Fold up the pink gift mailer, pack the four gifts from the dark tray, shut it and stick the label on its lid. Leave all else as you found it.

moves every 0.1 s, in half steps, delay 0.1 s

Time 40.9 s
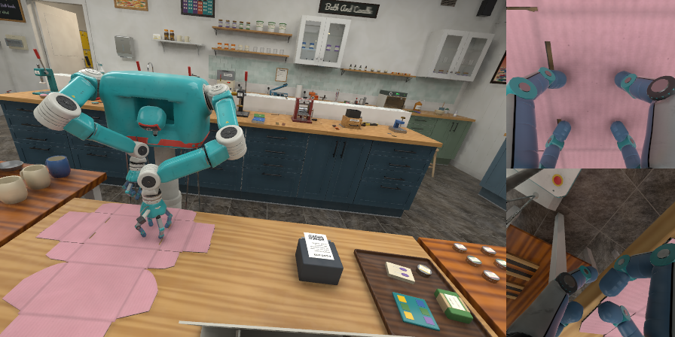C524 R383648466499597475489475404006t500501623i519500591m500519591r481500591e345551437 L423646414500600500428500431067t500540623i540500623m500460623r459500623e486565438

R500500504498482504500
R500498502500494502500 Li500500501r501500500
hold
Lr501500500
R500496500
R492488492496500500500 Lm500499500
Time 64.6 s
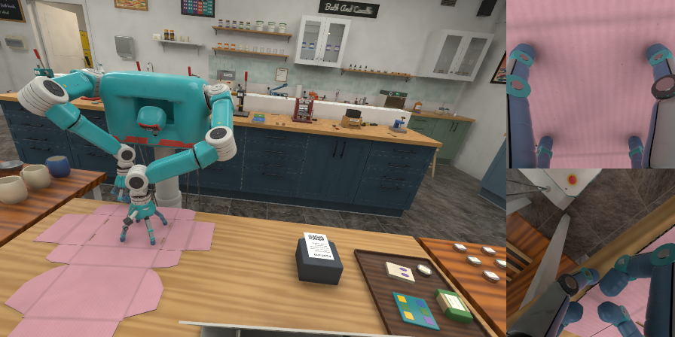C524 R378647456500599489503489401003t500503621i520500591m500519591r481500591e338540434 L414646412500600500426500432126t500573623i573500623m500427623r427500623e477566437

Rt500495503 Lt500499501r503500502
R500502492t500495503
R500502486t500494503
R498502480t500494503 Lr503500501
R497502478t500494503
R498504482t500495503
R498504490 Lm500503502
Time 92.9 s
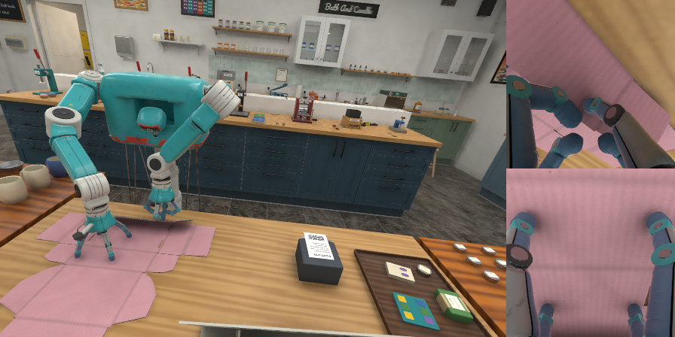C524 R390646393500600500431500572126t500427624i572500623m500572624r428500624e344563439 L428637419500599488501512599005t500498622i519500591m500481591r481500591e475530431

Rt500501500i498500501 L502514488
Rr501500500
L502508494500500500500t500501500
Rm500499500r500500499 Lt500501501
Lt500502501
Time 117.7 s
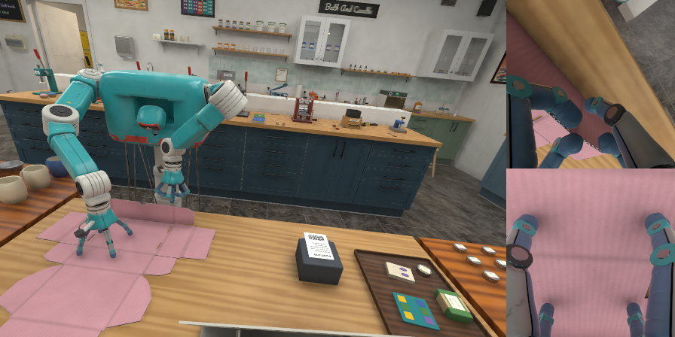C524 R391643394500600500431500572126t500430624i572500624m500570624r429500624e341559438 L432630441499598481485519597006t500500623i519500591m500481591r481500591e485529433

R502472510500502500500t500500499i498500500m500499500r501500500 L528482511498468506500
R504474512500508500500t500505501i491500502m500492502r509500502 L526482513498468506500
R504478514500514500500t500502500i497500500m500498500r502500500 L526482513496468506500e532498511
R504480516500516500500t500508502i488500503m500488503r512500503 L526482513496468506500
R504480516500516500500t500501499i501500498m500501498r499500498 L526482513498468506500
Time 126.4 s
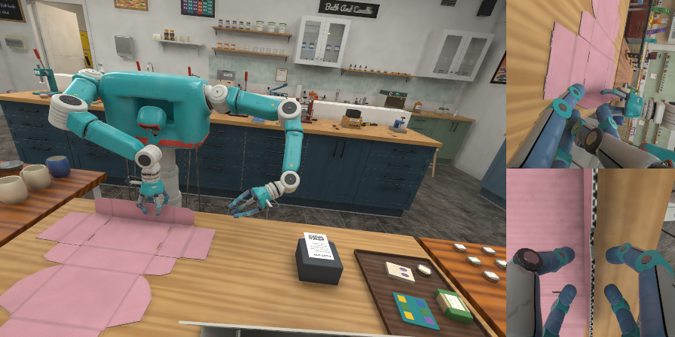C524 R416635430501600500575500566043t500472623i528500623m500528623r471500623e351551438 L494617414415542469496436423000t500479613i517500630m500474632r482500631e539544482

Rt500510496i484500494m500485494r515500494
Rt500501500i500500501m500499500r501500500
Rt500506501i499500502m500495502r504500502
Rt500506502i501500503m500501503r504500503
Rt500503501i497500501m500497501r503500501
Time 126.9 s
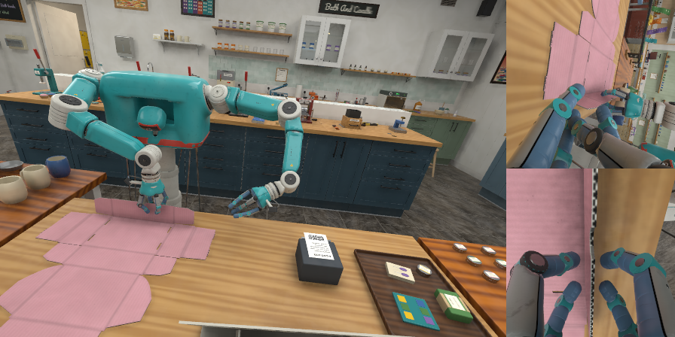C524 R416635430501600500575500566028t500480623i522500623m500521623r479500623e351551438 L494617414415542469496436423000t500479613i517500630m500474632r482500631e539544482

Rt500504500i495500500m500496500r505500500
Rt500503499i494500498m500494498r505500498
Rt500510495i486500493m500485493r514500493
Rt500502499i495500498m500496498r504500498
Rt500506497i491500496m500491496r509500496
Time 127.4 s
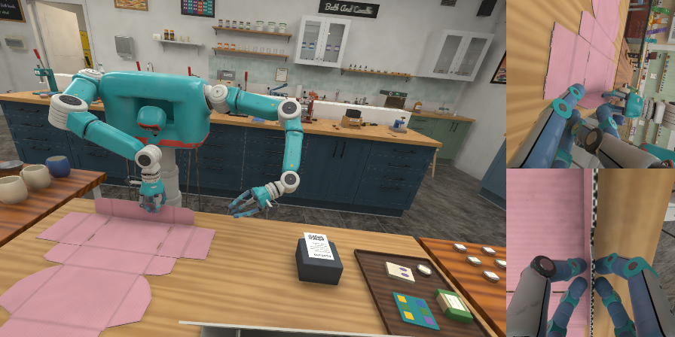C524 R416635430501600500575500566009t500488620i511500620m500510620r489500619e351551438 L494617414415542469496436423000t500479613i517500630m500474632r482500631e539544482

Rt500508496i488500493m500488493r512500493
Rt500515491i479500486m500479486r521500486
Rt500513492i479500485m500480485r522500485
Rt500511493i480500486
Rm500481486
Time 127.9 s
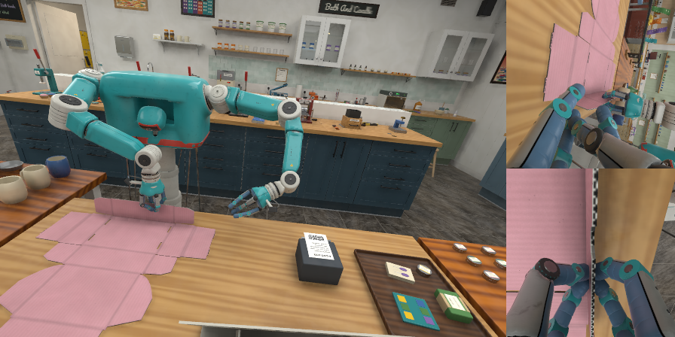C524 R416635430501600500575500566002t500492619i508500619m500508619r491500619e351551438 L494617414415542469496436423000t500479613i517500630m500474632r482500631e539544482

Rr522500484
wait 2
R498486502500498498500
R496474504500496494500
R496470504500494492500
R496472504500494492500
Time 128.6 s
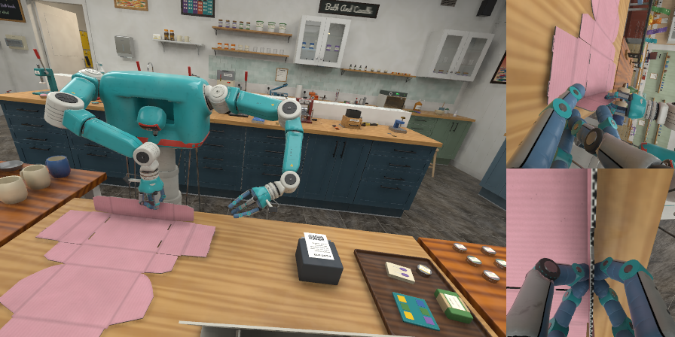C524 R416632431504600500573497568002t500492619i508500619m500508619r491500619e347549437 L494617414415542469496436423000t500479613i517500630m500474632r482500631e539544482

R498472504500494492500
R496472502500494492500
R496472502500494492500
R496472504500494492500
R492474506500492492500
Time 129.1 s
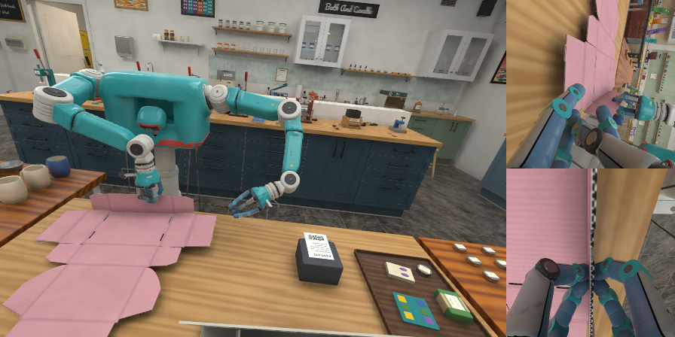C524 R415625431512599500569492571002t500492619i508500619m500508619r491500619e341545435 L494617414415542469496436423000t500479613i517500630m500474632r482500631e539544482

R488478506502490494500
R486480506502490496500
R488480508502490494500t500510494i481501486m499481486r522501483
R488478506500488494500
R486480506500488496500
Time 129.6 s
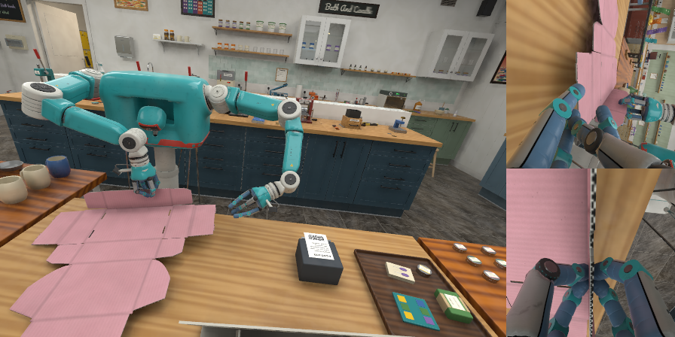C524 R412620433517599502562488578002t500492619i508500619m500508619r491500619e335543434 L494617414415542469496436423000t500479613i517500630m500474632r482500631e539544482

R486480508502490496500
R486480508502490494500i481501486m499481486r522501482
R486480508502488494500i481501486m499481486r522501482
R486480508502488494500i481501486m499481486r522501482
R488480506500490494500i481501486m499481486r522501482
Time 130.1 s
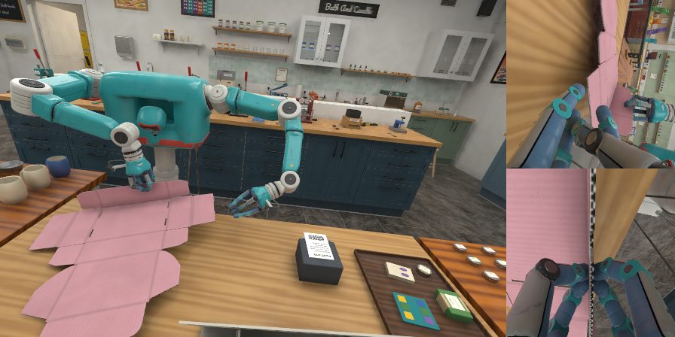C524 R408615435521598506553484583002t500492619i508500619m500508619r491500619e328541433 L494617414415542469496436423000t500479613i517500630m500474632r482500631e539544482

R486480506500490496500i481502486m499481486r523501482
R486480506502490496500i481502486m499481486r523502482
R486480506502490494500i481502486m499481486r523502482
R486480506502488494500i481502487m499481486r523502482
R488478506500488494500i481502487m499481486r523502482
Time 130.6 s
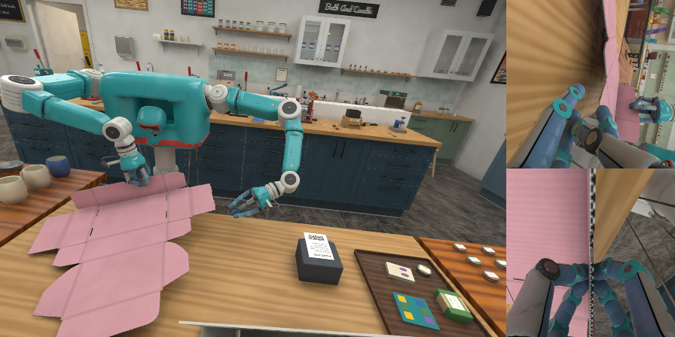C524 R404611436525596509544481588002t500492619i508500619m500508619r491500619e322539433 L494617414415542469496436423000t500479613i517500630m500474632r482500631e539544482

R488478508500490494500t500509494i481502487m499481486r523502482
R486478508502490494500i481502487m499481486r523502482
R486480506502488496500i481502487m499481486r523502482
R488480506500490496500i481502487m499481486r523502482
R492486504500494496500i481502487m499481486r523502482
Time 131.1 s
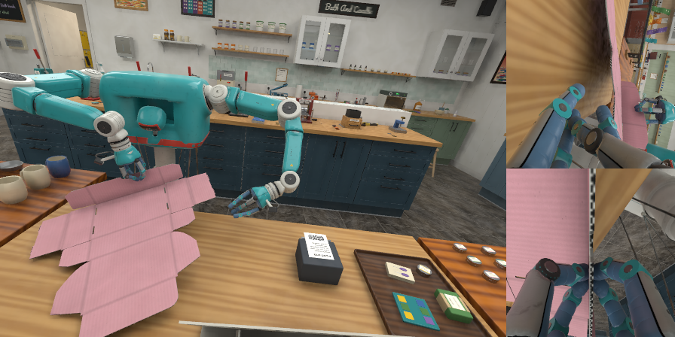C524 R401606438528595512534479592002t500492619i508500619m500508619r491500619e316537434 L494617414415542469496436423000t500479613i517500630m500474632r482500631e539544482

Ri481502487m498481486r523502482
Ri481502487m498481486r523502482
Ri481502486m498481486r523502481
Ri481502486m498481486r523502481 L498500500
R500496502i481502486m498481486r523502481 L490516490498500506500
Ri481502486m498481486r523502481 L479534479496502510500
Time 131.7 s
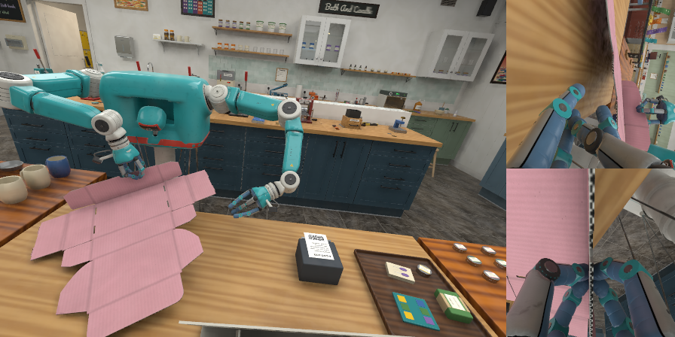C524 R401606438529595512533478592002t500492619i508500619m500508619r491500619e315537434 L494618413415542469497436424000t500479613i517500630m500474632r482500631e539546481

Ri481503486m498481486r523502481 L475542475496502512500
Ri481503486m498481486r523502481 L477544475496502512500
Ri481503487m498481486r523502481 L479542475496502512500
Ri481503487m498481486r523503481 L479542473496502510500
Ri481503487m498481486r523503481 L477542473496502510500
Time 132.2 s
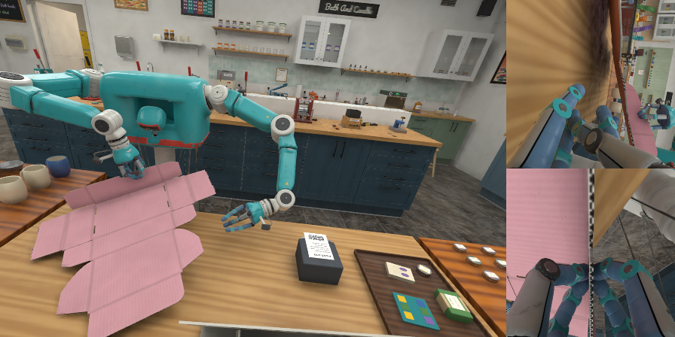C524 R401606438529595512533478592002t500492619i508500619m500508619r491500619e315537434 L488630406410531469503433426000t500479613i517500630m500474632r482500631e530564472

Ri481503487m498481486r523503481 L473540475496502512500
Ri481503487m498481486r523503481 L463528475496502510500
Ri481503487m498481486r523503481 L453518473
Ri481503487m498481486r524503481 L451512471498500504500
Ri481503487m498481486r524503481 L451510473498498504500
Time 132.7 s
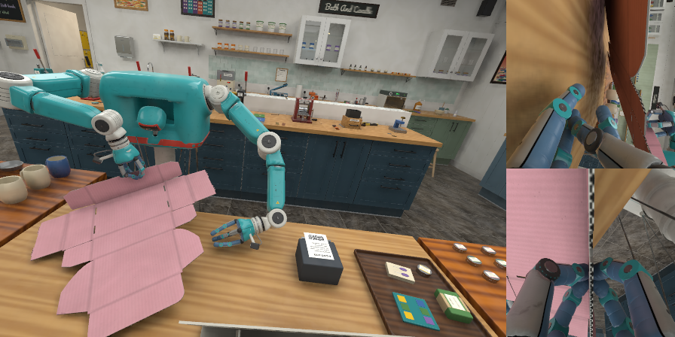C524 R401606438529595512533478592002t500492619i508500619m500508619r491500619e315537434 L478639398407522471506431427000t500479613i517500630m500474632r482500631e518577465

Ri482503487m498481486r524503481 L449504475
Ri482503487m498481486r524503481 L449498477
Ri482503487m498481486r524503480 L449494479e479498479
Rt499508495i482503487m498481486r524503480 L449494479
Ri482503487m498480486r524503480 L447494479
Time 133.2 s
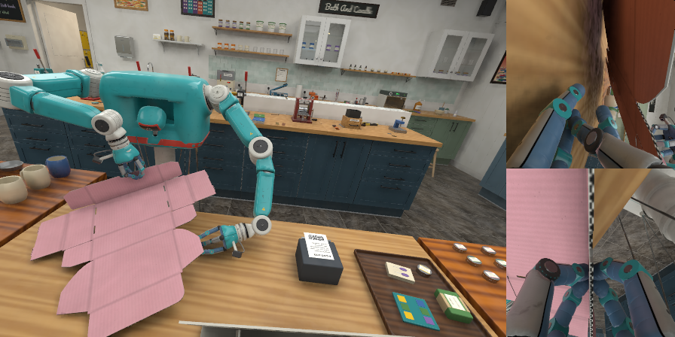C524 R401606438529595512533478592002t500492619i508500619m500508619r491500619e315537434 L464640391407521470508431428000t500479613i517500630m500474632r482500631e511578459

Ri482503487m498480486r524503480 L445498479
Ri482503487m498480486r524503480 L447496477
Ri482503487m498480486r524503480 L447496477
Ri482503487m498480485r524503479 L447496477
Rt499508495i482503487m498480485r524503479 L451496479
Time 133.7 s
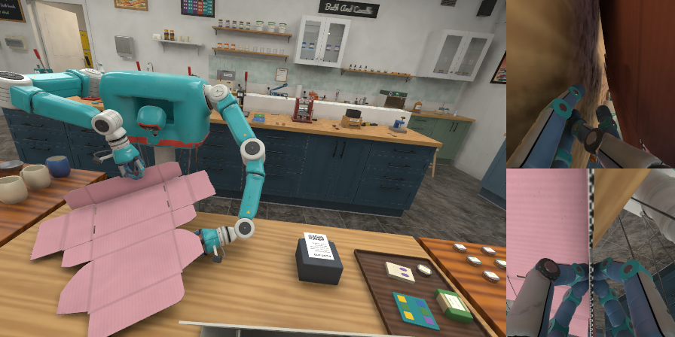C524 R401606438529595512533478592002t500492619i508500619m500508619r491500619e315537434 L450640385407521470508431428000t500479613i517500630m500474632r482500631e503581455

Rt499508495i482503487m498480485r524503479 L470496489
Rt499508495i482503487m498480485r524503479
Rt499508495i482503487m498480485r524503479 L500496502
Rt499508495i482503487m498480485r524503479
Rt499508495i482503487m498480485r524503479
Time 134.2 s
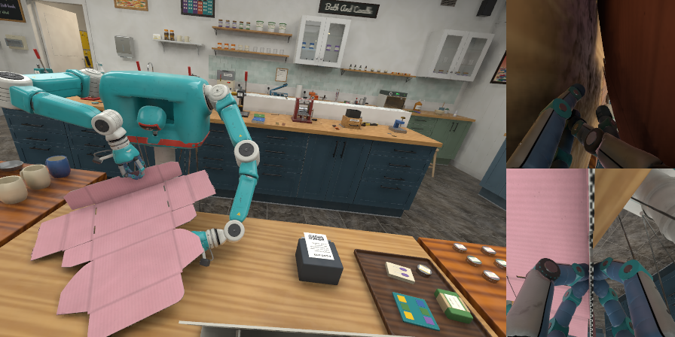C524 R401606438529595512533478592002t500492619i508500619m500508619r491500619e315537434 L444640383407521470508431428000t500479613i517500630m500474632r482500631e500581453

Rt499508495i482503487m498480485r525503479
Rt499508495i482503487m498480485r525503479 L502496502
Rt499508495i482503487m498480485r525503479
Ri482504488m498480485r525503479 L502496502
Ri482504488m498480485r525503479
Ri482504488m498480485r525503479
Ri482504487m498480484r525503478
R502504504500500502500i482504487m498480484r525503478 L500494502500502502500
R504520506498500506500i482504487m497480484r525503478 L500488502498502504500
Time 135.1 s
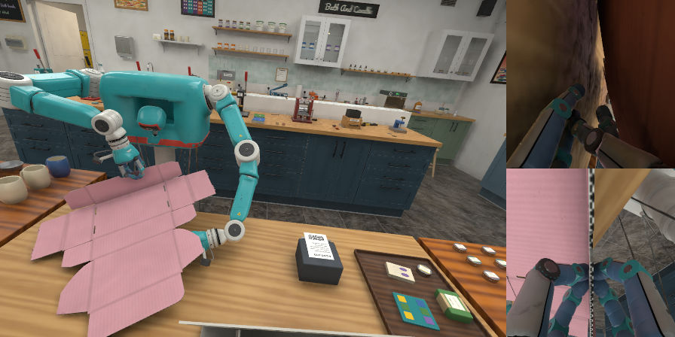C524 R401606438528595512533478592002t500492619i508500619m500508619r491500619e316537434 L445640383407520470508431428000t500479613i517500630m500474632r482500631e500581453

R506532508496500510500t499507496i482504488m497480485r525503479 L498486502498502504500
R506534508494500510500i482504487m497481486r524503479 L500486502498502504500
R506534508494500510500i482504488m497481486r524503480 L502486502498502506500
R506534508496500510500t499508495i482504487m497480484r524503479e532508499 L502486502498502506500
R506534510496500510500t499508495i482504487m497480484r524503479e532508499 L500488502498502506500e498500496
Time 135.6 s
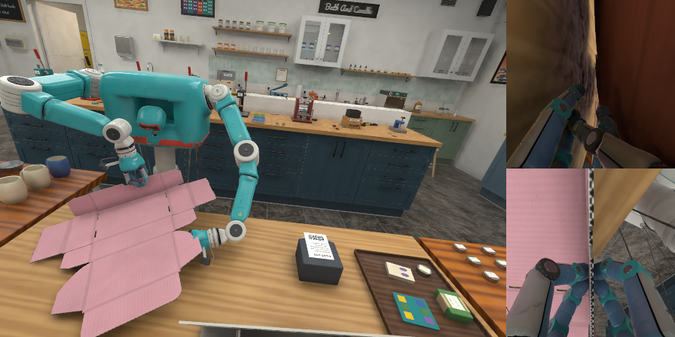C524 R402617439519598509535485592003t500492619i508500619m500508619r491500619e324540433 L445637383405515471510430429000t500479613i517500630m500474632r482500631e499581453

R504532508496500508500t499508495i483504487m497480485r524503479e530510499 L500488500e502500496
R504532510496500508500t499508495i483504487m497481486r524503479e526514501 L500490500498502504500e500502498
R504526506494498508500t499508495i483504487m497481486r524503479 L502484498498502506500e492502498
R504526508496500510500t499507495i483504487m497480485r524503479 L500490502e494504500
R502522506496500508500i483504488m497480485r524503480 L500492502500500502500e498500500
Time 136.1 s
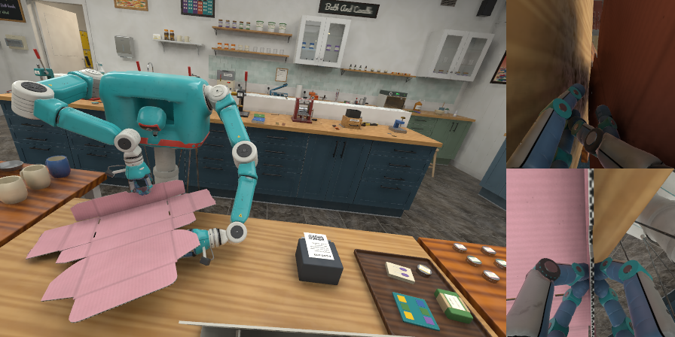C524 R403626441511599505536491593003t500492619i508500619m500508619r491500619e331544434 L445635383404511473512430430000t500479613i517500630m500474632r483500631e498582453

R502524508496500508500t499507496i483504488m497480486r524503480
R502524508498500508500t499507496i483504488m497480486r524503480
R502524508498500508500t499507496i483504488m497480485r524503480 Lr499500500
R502524506496500508500t499507496i483504488m497480485r524503480
R500518506t499507496i483504488m497479485r524504480
